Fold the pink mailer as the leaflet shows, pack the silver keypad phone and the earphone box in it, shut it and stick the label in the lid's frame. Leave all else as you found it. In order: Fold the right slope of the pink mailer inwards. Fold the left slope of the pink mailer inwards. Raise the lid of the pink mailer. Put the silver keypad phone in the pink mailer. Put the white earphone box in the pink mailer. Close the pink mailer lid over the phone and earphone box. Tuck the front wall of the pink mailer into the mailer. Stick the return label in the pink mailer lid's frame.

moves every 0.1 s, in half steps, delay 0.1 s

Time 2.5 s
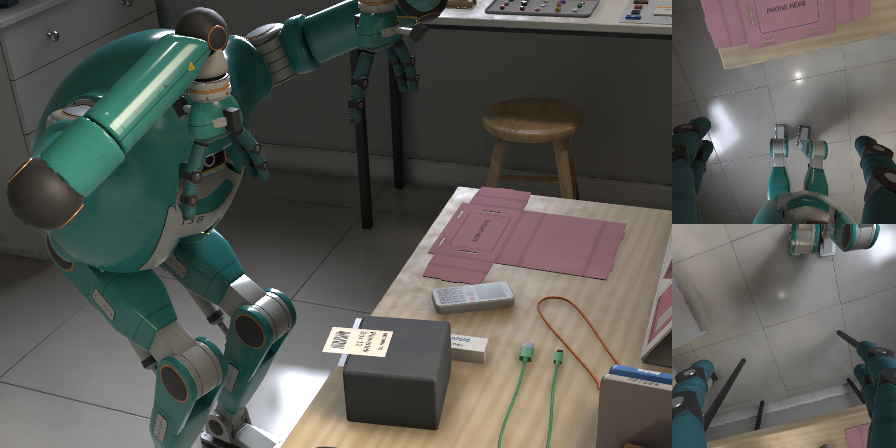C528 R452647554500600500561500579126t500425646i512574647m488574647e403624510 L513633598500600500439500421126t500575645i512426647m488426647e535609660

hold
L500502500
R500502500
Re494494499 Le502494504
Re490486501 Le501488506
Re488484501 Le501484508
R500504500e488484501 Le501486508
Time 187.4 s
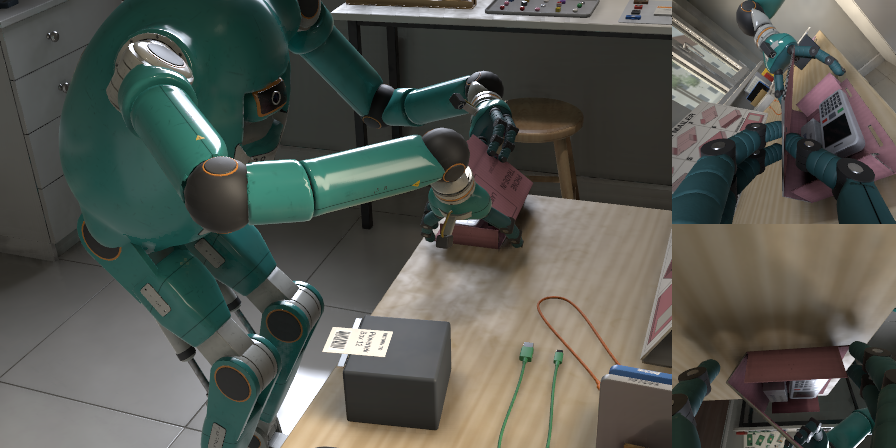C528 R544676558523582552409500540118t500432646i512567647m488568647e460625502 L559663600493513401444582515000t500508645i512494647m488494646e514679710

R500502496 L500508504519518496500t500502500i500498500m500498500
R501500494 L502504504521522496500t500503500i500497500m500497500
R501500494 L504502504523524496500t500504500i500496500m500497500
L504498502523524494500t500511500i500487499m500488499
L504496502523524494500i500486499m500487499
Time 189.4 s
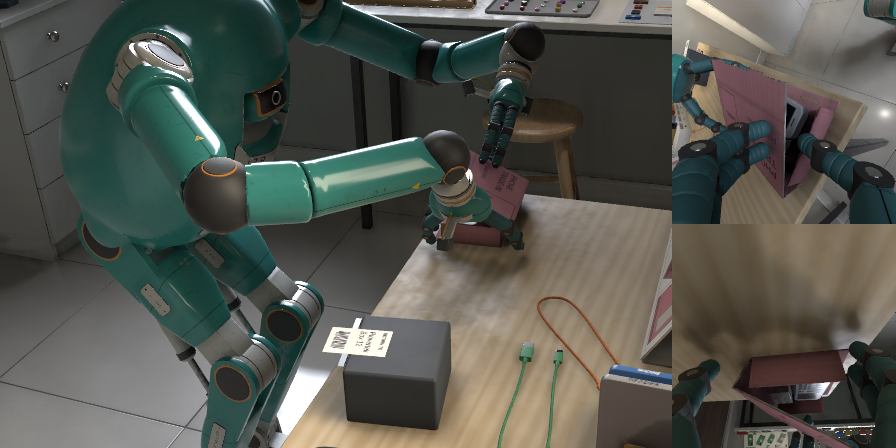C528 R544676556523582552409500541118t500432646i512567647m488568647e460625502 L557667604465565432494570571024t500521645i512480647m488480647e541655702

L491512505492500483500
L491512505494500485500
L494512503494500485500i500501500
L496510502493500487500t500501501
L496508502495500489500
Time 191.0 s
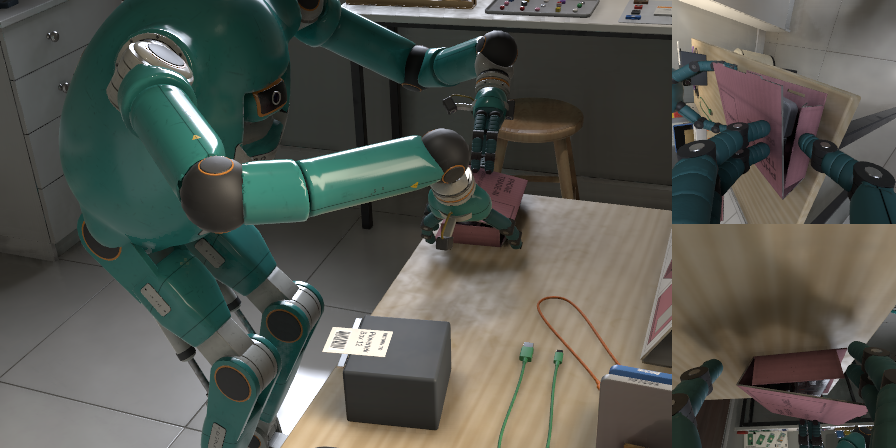C528 R543674555523582553408500540114t500434646i512566647m488566647e459624502 L554671605479565427510576564025t500522645i512480646m488480647e535660710

R500466502483494512500t500510502i500493502m500493502
R503466508480492514500i500494501m500494501
R503468510480490514500t500494498i500504498m500504498
R505472511480492514500t500491498m500506498
R508476519479494512500
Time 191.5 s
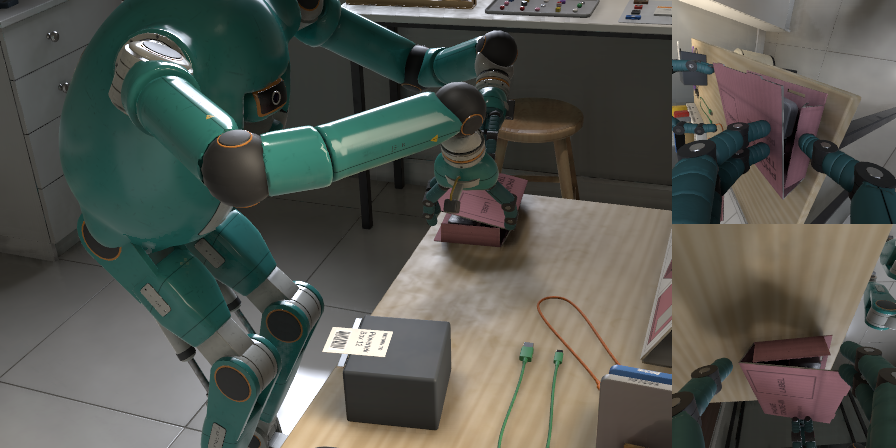C528 R543665555509592538406496533106t500439647i512562648m488562648e470615506 L554671605479565427510576564025t500522645i512480646m488480647e535660710

R511482527477496512500
R512488538475498511500e554470540
R515494548475498509500 Li500500501
R517498552475500507500
R515500552477500508500
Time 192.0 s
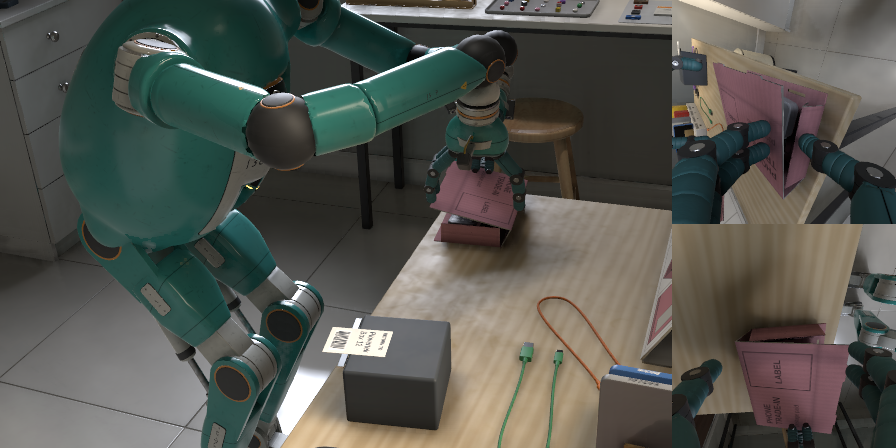C528 R546661564499599517405493532115t500433646i512566646m488566647e485609518 L554671605479565427510576564025t500522645i512480647m488480647e535660710

R515500550481500508500
R515504550483500506500 Li500500499
R514510542
R512516534
R510514523500500500500
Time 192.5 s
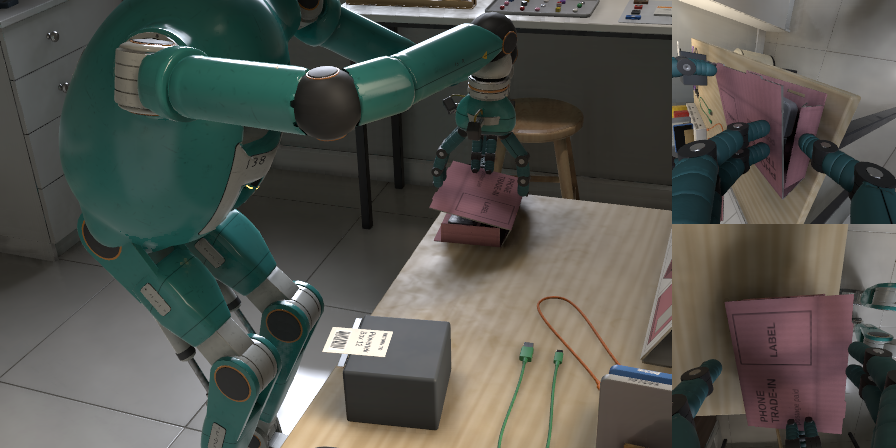C528 R550662576494600503406493533115t500433646i512566646m488566647e494608529 L555671605479565427510576564026t500522645i512479647m488480647e535660710

R506508517 Li500501500
hold
hold
R500500500
Li500501500
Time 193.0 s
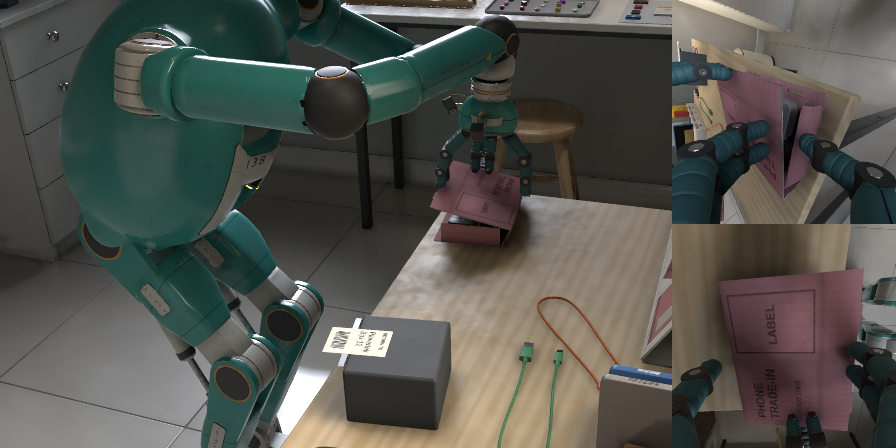C528 R551664580494600503406493533115t500433646i512566646m488566647e496609533 L554671605479565427510576564026t500522645i512479647m488480647e535660710

R500502500
R502506500
R504508500
R504510500 Li500502500
R502512500 Li500501500
R500512500 Li500499500
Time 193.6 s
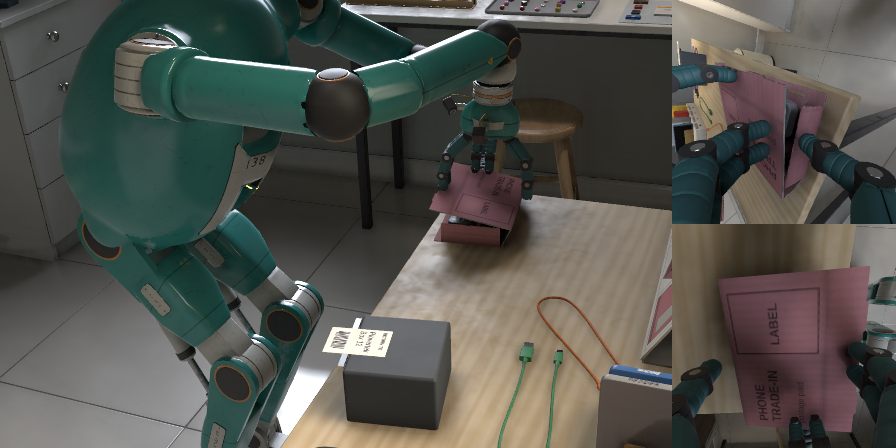C528 R552666580493600503406493533116t500433646i512566646m488566647e496610533 L554671605479565427510576564025t500522645i512480647m488480647e535660710

R500512500m500499500e500498498 Li500499500
R500512500
R500510500
R500510502
R500514502
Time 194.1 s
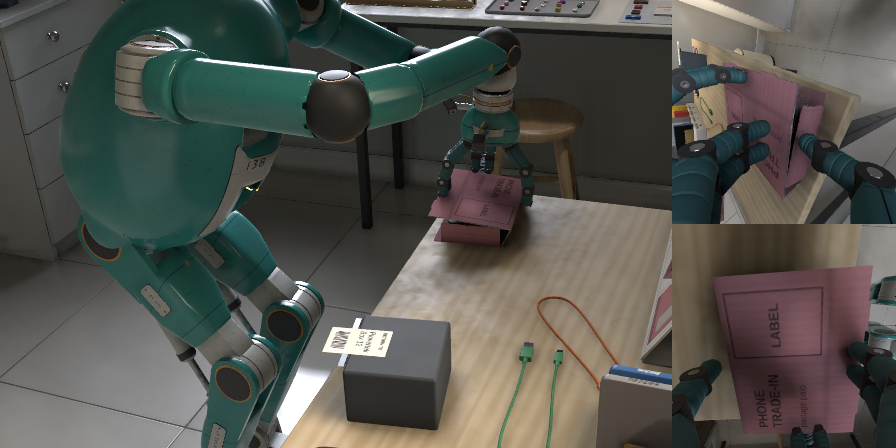C528 R552669580494600503406493533116t500433646i512566646m488566646e496611533 L554671605479565427510576564025t500522645i512480647m488480647e535660710

R500514500
R498514500i500499501
R500512500
R500510500
R500510500
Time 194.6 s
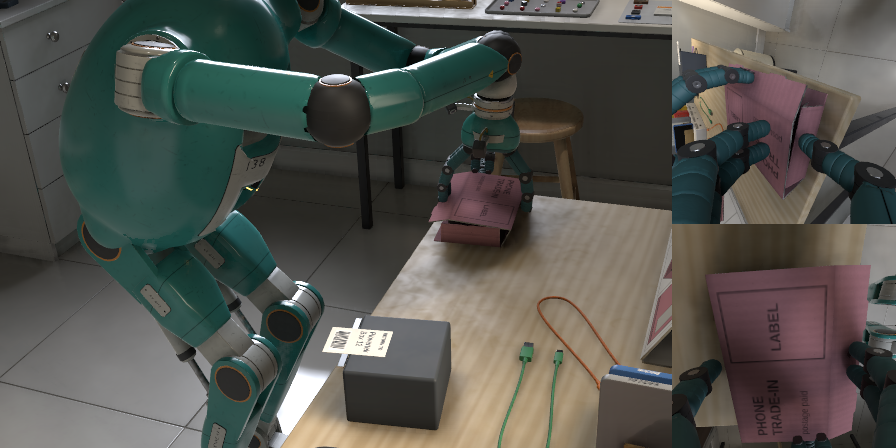C528 R552671580493600503406492533116t500433646i512567646m488566646e497612533 L554671605479565427510576564025t500522645i512480647m488480647e535660710

Rm500498501
Ri500498501
hold
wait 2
R500508500i500497500
R498508502
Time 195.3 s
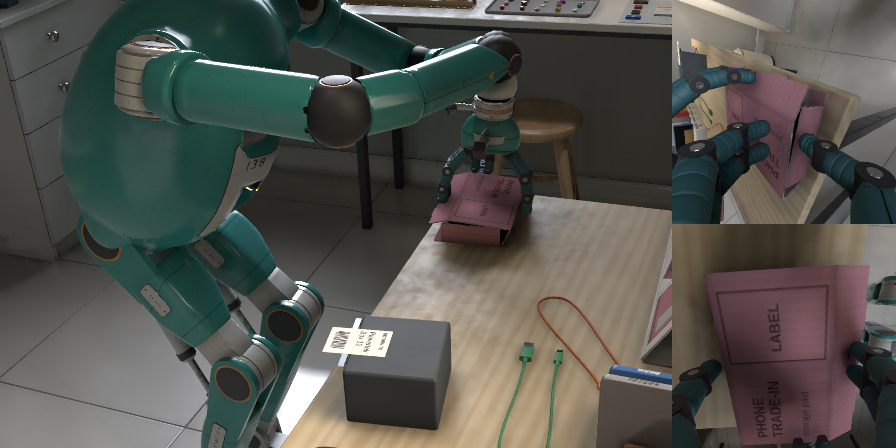C528 R552672580493600503406492533116t500433646i512567647m488566646e497612533 L554671605479565427510576564025t500522645i512480647m488480647e535660710

R496510502498500496500
R496510502m500498501
R496510500498500496500
hold
Ri500499501
